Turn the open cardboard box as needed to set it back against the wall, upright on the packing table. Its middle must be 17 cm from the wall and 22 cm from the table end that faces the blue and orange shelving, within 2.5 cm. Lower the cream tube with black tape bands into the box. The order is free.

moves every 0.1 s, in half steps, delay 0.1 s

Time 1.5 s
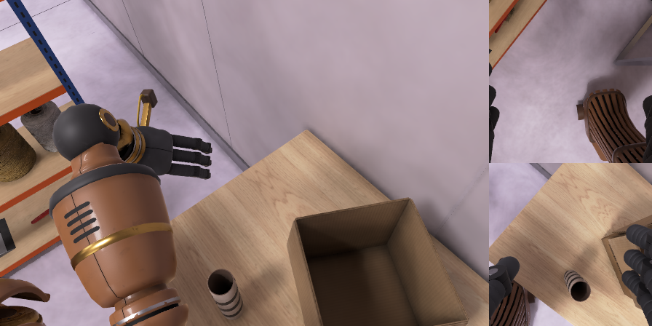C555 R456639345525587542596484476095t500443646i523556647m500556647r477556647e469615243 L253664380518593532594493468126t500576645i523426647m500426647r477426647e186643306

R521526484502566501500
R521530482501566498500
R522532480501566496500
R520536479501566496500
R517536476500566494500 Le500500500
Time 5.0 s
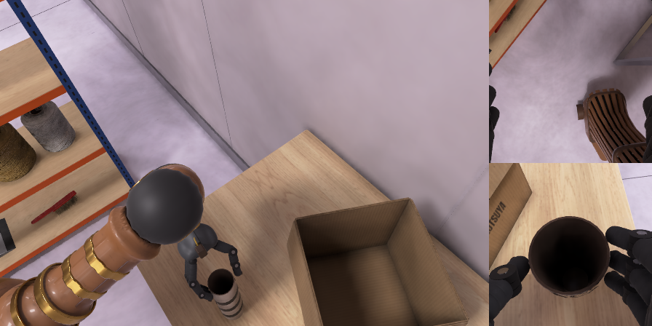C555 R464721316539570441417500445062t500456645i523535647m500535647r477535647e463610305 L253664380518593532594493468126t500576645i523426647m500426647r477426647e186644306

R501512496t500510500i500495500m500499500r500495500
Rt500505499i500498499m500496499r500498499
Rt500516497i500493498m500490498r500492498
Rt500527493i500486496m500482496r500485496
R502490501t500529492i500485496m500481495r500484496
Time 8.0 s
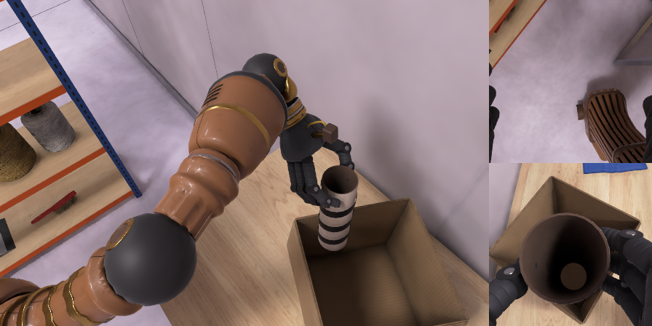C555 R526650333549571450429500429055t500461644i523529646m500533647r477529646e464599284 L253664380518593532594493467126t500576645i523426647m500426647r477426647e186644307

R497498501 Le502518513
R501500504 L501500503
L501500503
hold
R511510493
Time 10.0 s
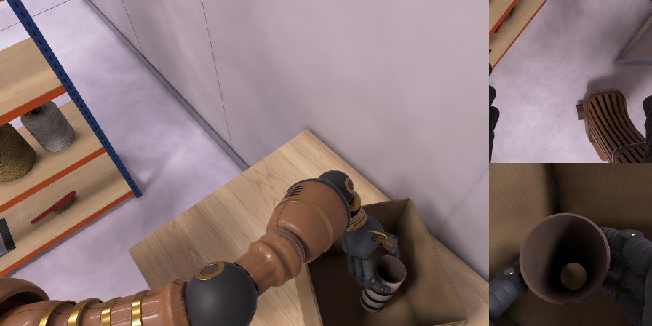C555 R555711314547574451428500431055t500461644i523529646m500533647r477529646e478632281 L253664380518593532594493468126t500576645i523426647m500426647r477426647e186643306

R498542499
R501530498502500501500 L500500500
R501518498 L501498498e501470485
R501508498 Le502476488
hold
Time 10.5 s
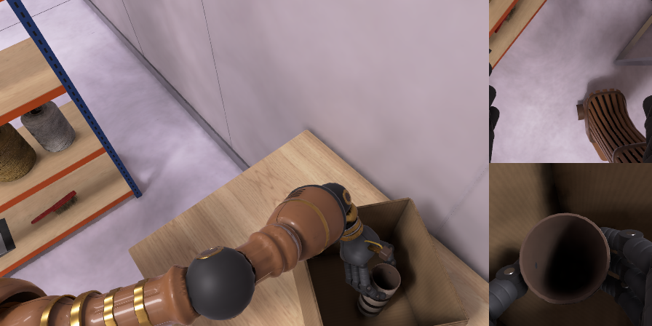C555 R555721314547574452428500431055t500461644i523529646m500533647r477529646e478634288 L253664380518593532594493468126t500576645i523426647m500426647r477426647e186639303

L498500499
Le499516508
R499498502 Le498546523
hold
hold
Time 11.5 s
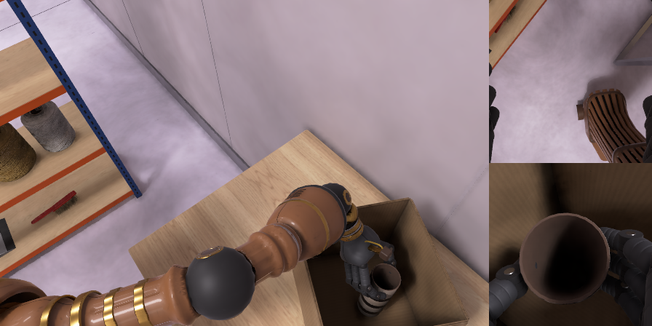C555 R555721314547574452428500431055t500461644i523529646m500533647r477529646e478634288 L253664380518593532594493468126t500576645i523426647m500426647r477426647e186643306

hold
R501498498
hold
R499498502t500521496i500488498m500485497r500489498 Le502514507
R499498504t500506499i500497499m500495499r500497499 Le502522513
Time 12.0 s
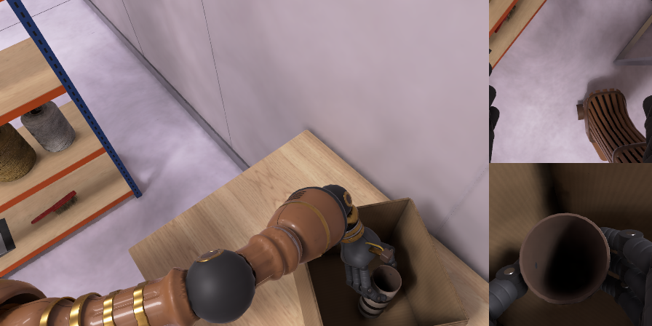C555 R555721313547574452428500431055t500461644i523529646m500533647r477529646e478634287 L253664380518593532594493467126t500576645i523426647m500426647r477426647e186644306

R499496504t500499500i500501500m500501500r500501500
Rt500498500i500502500m500502500r500502500
R498492499t500498500i500503500m500503500r500503500
R495480502t500497500i500505500m500505500r500505500
R492466506t500487500i500518500m500514500r500518500 Le499474485
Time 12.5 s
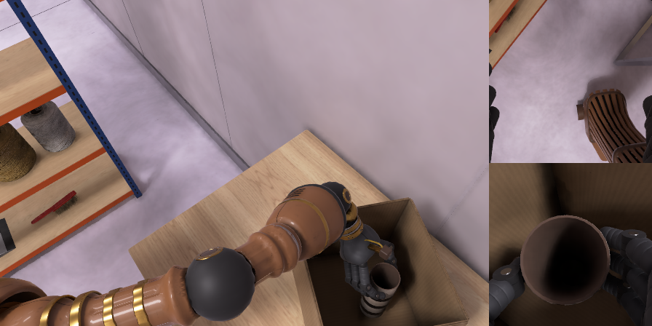C555 R555719315547574452428500431061t500457645i523532646m500536647r477532646e478634287 L253664380518593532594493468126t500576645i523426647m500426647r477426647e186647308

R485444514503502503500t500481500i500523500m500520500r500524500
R478428520508506507500t500485500m500516500r500520500
R474428525519514517500t500493500
R470440530532520530500t500499500
R474452538539520533500
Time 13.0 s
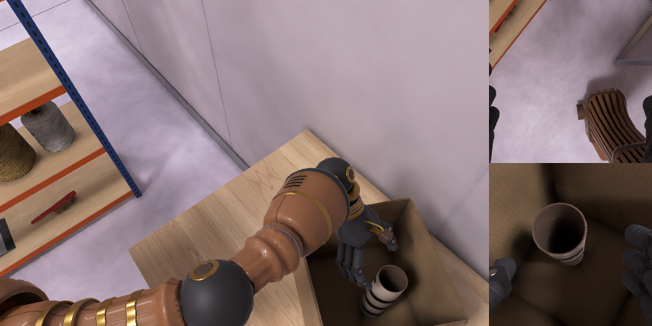C555 R549704320536583458423500436096t500441645i523555647m500555647r477555647e478629281 L253664380518593532594493468126t500576645i523426647m500426647r477426647e186643306

R480458546544518532500
R486456552547514529500
R490450558550512526500
R493440563552510522500
R496430564552510520500
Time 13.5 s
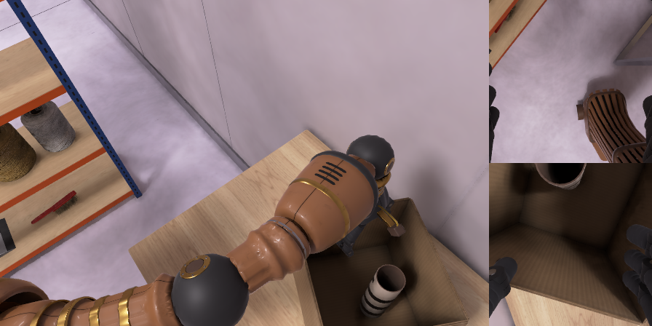C555 R544691335506600495415503448096t500442645i523555647m500555647r477556647e476624281 L253664380518593532594493468126t500576645i523426647m500426647r477426647e186643306

R503424563552508516500
R507422558551506512500
R510424550546506508500
R509428541540504506500
R510436533533504503500
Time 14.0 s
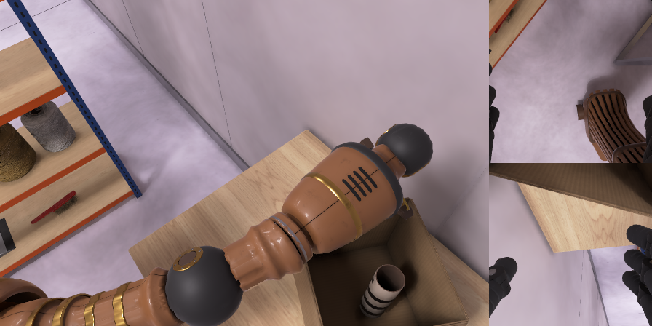C555 R545668353496590542410515458096t500442645i523555647m500555647r477556647e475621283 L253664380518593532594493468126t500576645i523426647m500426647r477426647e186643306

R508450524527502503500
R504472514515502501500
hold
hold
R501500496 L501498498
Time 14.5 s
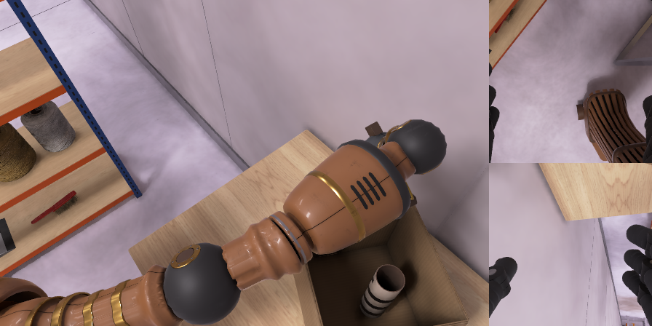C555 R546662357496585553410519462096t500442645i523555647m500555647r477556647e475620283 L253664380518593532594493468126t500576645i523426647m500426647r477426647e186643306

R499498496 Le499502502
R499498496 L501500498e500476489
hold
L500500500
hold
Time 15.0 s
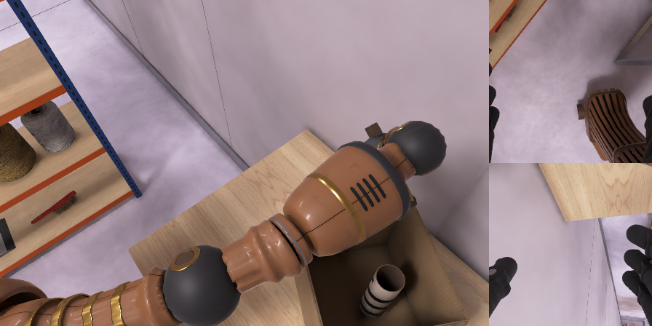C555 R546661356496585553409519462096t500442645i523555647m500555647r477556647e475620283 L253664380518593532594493467126t500576645i523426647m500426647r477426647e186639304

R500500500
hold
R497498501 Le499528515
R499500504502500501500
R501504504 L500500500
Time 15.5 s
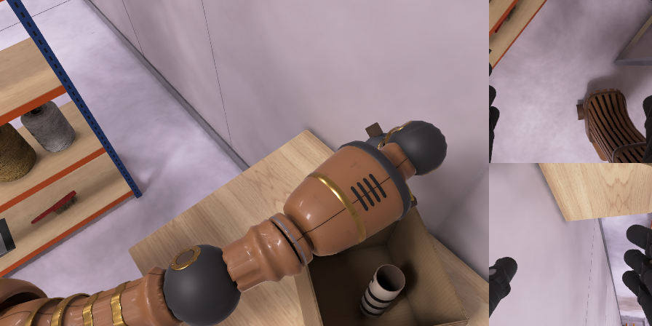C555 R546661356496585553409519462096t500442645i523555647m500555647r477556647e475620283 L253664380518593532594493468126t500576645i523426647m500426647r477426647e186643305

R504506506504502499500
R506508508506504500500
R505510510508504501500
R504512514510504501500
R504514518512506502500
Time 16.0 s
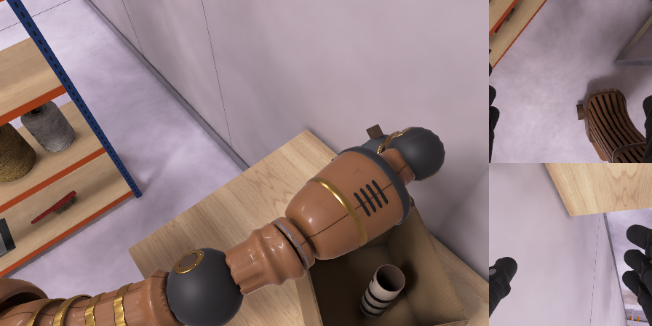C555 R547664359496582558408521465096t500442645i523555647m500555647r477556647e475622282 L253664380518593532594493468126t500576645i523426647m500426647r477426647e186643306

R503516520512508502500
R505518523515510501500
R504518525518510502500
R503518527520510505500 Le499502502
R503518527520512505500
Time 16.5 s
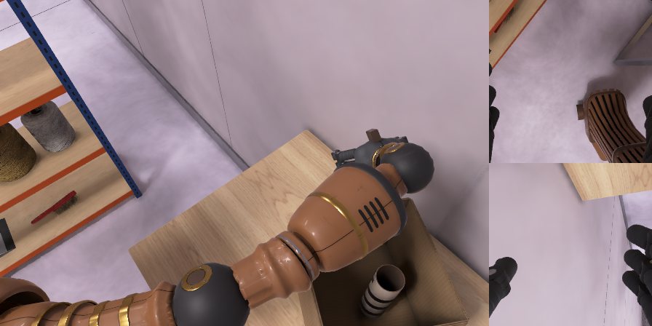C555 R548668365500573569406522476096t500442645i523555647m500555647r477556647e477625278 L253664380518593532594493467126t500576645i523426647m500426647r477426647e186643306

R501518532520514505500
R499520540521514505500 Le502522513
R499518540523516506500 L499500502
R498518537525518509500
R496514535526518511500
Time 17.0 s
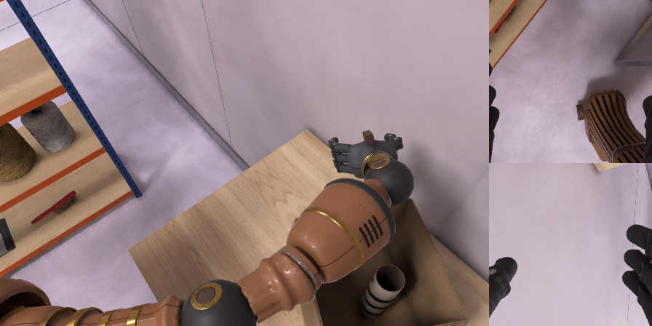C555 R548673376507558581402520494096t500442645i523555647m500555647r477556647e478630274 L253664380518593532594493468126t500576645i523426647m500426647r477426647e186647308

R495514532528520512500
R494512530528522512500 Le498474487
R489510532528522512500
R486506533526522511500
R484502533526522509500
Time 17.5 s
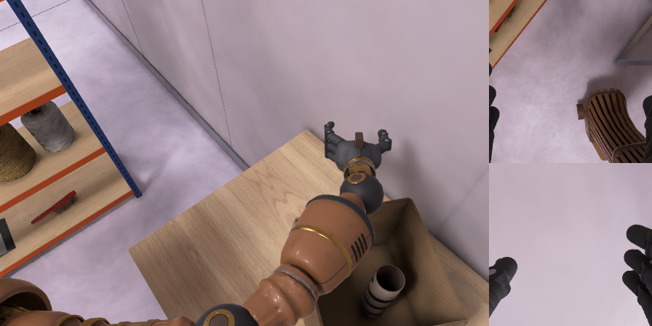C555 R546676385518538591402507517096t500442645i523555647m500556647r477556647e480639269 L253664380518593532594493468126t500576645i523426647m500426647r477426647e186643306

R482496532526522509500
R479492529526522509500
R479488524526522511500
R478484520526524516500
R482480515531528526500
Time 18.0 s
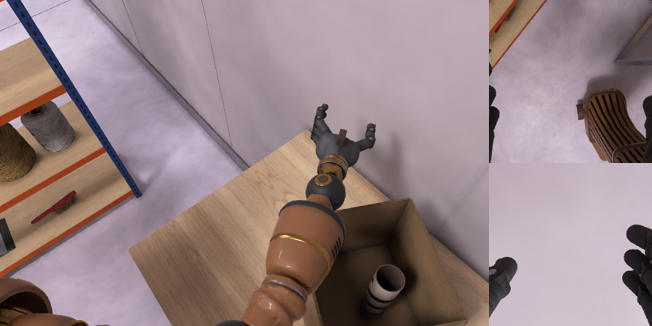C555 R542674393535519592408491537096t500442645i523555647m500556647r477556647e481648266 L253664380518593532594493468126t500576645i523426647m500426647r477426647e186644306

R488472509538532543500
R497470501543532558500e499526497
R506472494546528563500e500518500
R510476491546526563500e500516500
R512478489544524562500e499514502
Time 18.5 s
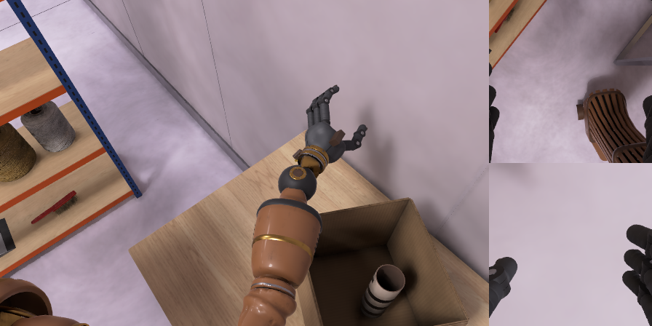C555 R541666393556507582443431545096t500442645i523555647m500556647r477556647e481656264 L253664380518593532594493468126t500576645i523426647m500426647r477426647e186644306

R513482488545522560500e499514502
R511486487545522558500e499514502
R510488482545522558500 Le500496500
R513492481546524556500 Le500460481
R516498480546526556500 Le500454477
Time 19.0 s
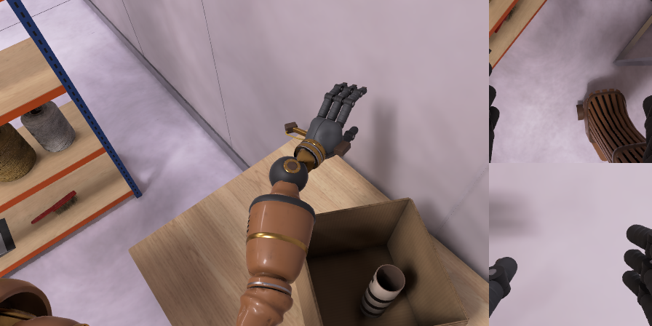C555 R544663390567509574494402518096t500442645i523555647m500556647r477556647e480658265 L253664380518593532594493468126t500576645i523426647m500426647r477426647e186644306

R515506476544528556500 Le501476485
R514508473543530553500
R511510474542530551500
R509514475542530551500
R504518476540532548500 L498500499e499542521
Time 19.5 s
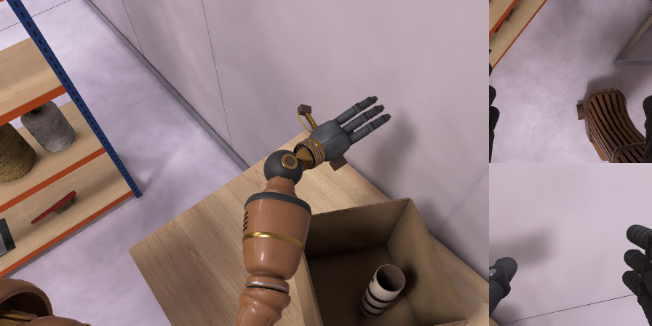C555 R549665383578519559542414473096t500442645i523555647m500556647r477556647e480662266 L253664380518593532594493468126t500576645i523426647m500426647r477426647e186638303

R503520473539532546500 Le500534517
R500522475536532542500
R497520473535532540500
R494522475533532539500
R492522474530532536500
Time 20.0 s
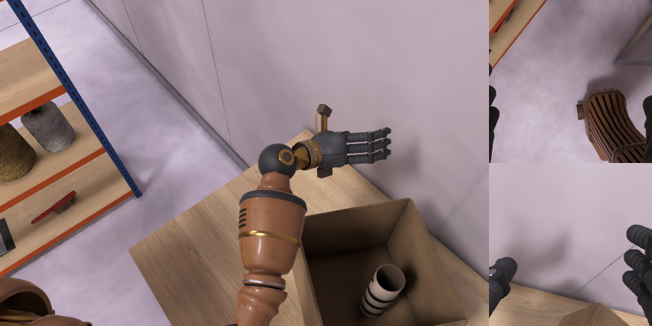C555 R549672375583536543556456429096t500442645i523555647m500556647r477556647e479667269 L253664380518593532594493468126t500576645i523426647m500426647r477426647e186644306

R491522478529532533500
R489522477527532533500
R490526475523532531500
R489528471518532527500
R490530469515532524500
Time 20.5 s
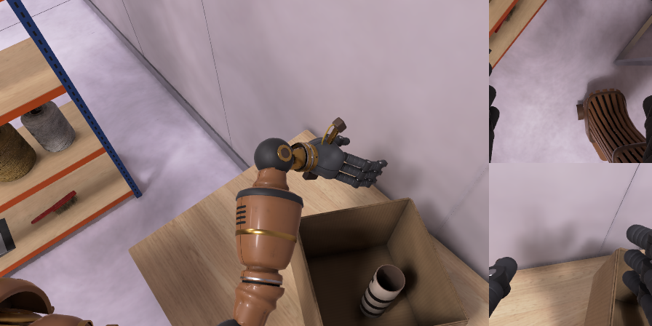C555 R546679369581551530541488410096t500442645i523555647m500556647r477556647e479670271 L253664380518593532594493468126t500576645i523426647m500426647r477426647e186644306

R493530466507530522500
R496530465502526518500
R495530466497522514500
R497528467494520511500
R498524470494516511500
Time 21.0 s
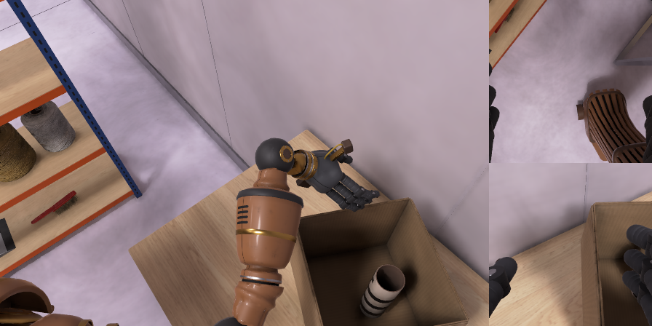C555 R544687360576563513519497402096t500442645i523555647m500556647r477556647e478672272 L253664380518593532594493468126t500576645i523426647m500426647r477426647e186644306

R497518473493514508500
R498516476494512506500
R498514482494508504500
R499510485494506504500
R498506489497504503500
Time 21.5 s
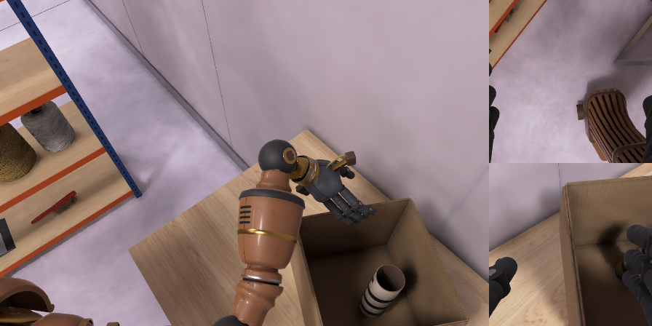C555 R544692354573568501508492401096t500442645i523555647m500556647r477556647e478675274 L253664380518593532594493467126t500576645i523426647m500426647r477426647e186644306

R498502493
R499500497500502500500
R499500504 Le502522513
R498500506500500500500
hold
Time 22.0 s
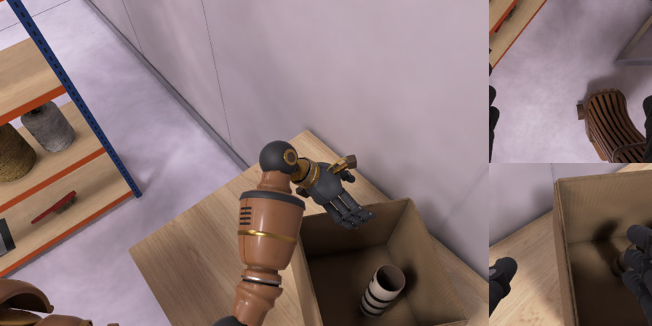C555 R543693352572569499506492401096t500442645i523555647m500556647r477556647e477676274 L253664380518593532594493468126t500576645i523426647m500426647r477426647e186646307

hold
hold
R503498492 Le499474485
hold
hold
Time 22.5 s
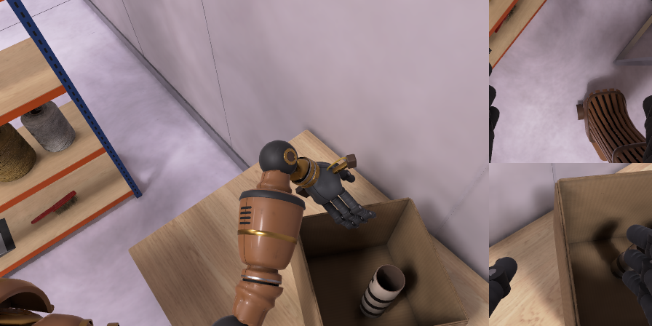C555 R544693352573569499506492401096t500442645i523555647m500556647r477556647e477675274 L253664380518593532594493468126t500576645i523426647m500426647r477426647e186645307

hold
hold
R506520502t500508500i500494500m500495500r500494500
R513540505t500515500i500488500m500489500r500488500
R521554505t500513500i500488500r500488500
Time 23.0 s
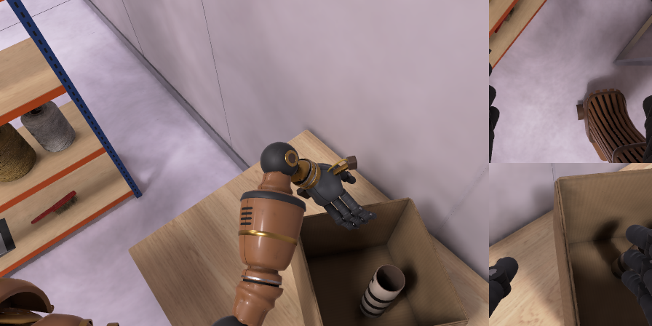C555 R544696353572569499506492401091t500445645i523553646m500554647r477553647e477676274 L253664380518593532594493468126t500576645i523426647m500426647r477426647e186643306

R523556506i500488500m500489500r500488500
R520548503i500488500m500489500r500488500
R514536503t500503500i500488500m500489500r500488500
R510526501500498500500t500505500i500488500m500488500r500488500
R506518500t500508500i500488500m500488500r500488500
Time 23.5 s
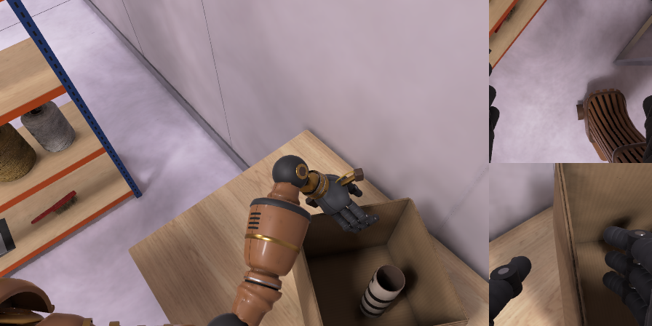C555 R549709354572569499506492401064t500456645i523535647m500537647r477535647e474683277 L253664380518593532594493468126t500576645i523426647m500426647r477426647e186643306

Rt500511500i500488500m500487500r500488500
Rt500512500i500488500m500487500r500488500
Rt500512500i500488500m500487500r500488500
Rt500512500i500495500m500494500r500495500
Rt500512500i500495500m500493500r500495500
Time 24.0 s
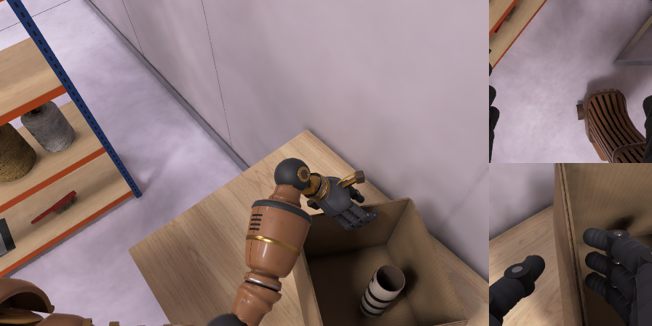C555 R550710354572569499507492401032t500469645i523518647m500519647r477519647e474684277 L253664380518593532594493468126t500576645i523426647m500426647r477426647e186643306

Rt500513500i500497500r500496500
R500500500t500503499m500496499r500497499
R501500504t500502500i500499500r500499500
Rt500503499i500499499m500498499r500499499
Rt500513496i500494498m500493498r500494498
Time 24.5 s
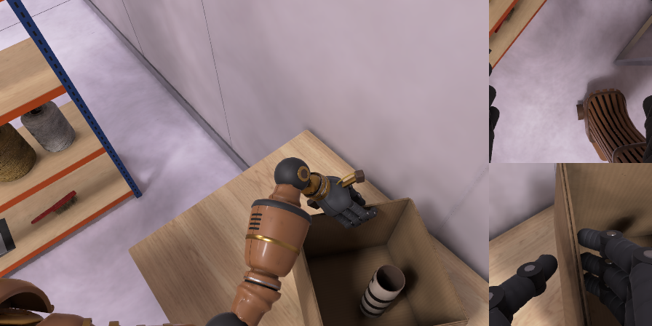C555 R550710354572569499507492401018t500479645i523515647m500514647r477515646e474685278 L253664380518593532594493468126t500576645i523426647m500426647r477426647e186643306

Rt500522491i500489496m500488496r500489496
Rt500524488i500487495m500486494r500487495
Rt500497503i500503502m500503501r500503502
Rt500500501i500500501m500499500r500500501
R498498499t500511496i500494498m500493498r500494498
